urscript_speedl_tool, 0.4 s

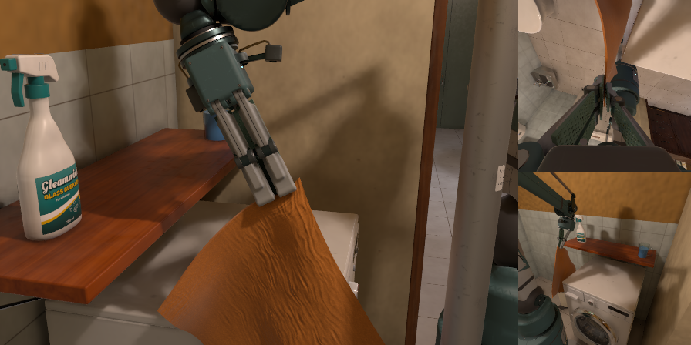R 17 240 729, 42 88 -21, 9 18 98, 3. Camera 1371, 0 29 96, 100 1 0

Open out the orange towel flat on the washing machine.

speedl(in_tool([0.107, 0.047, 0.205, 0.10, -0.02, -0.03]), a=5)
rq_move(255)
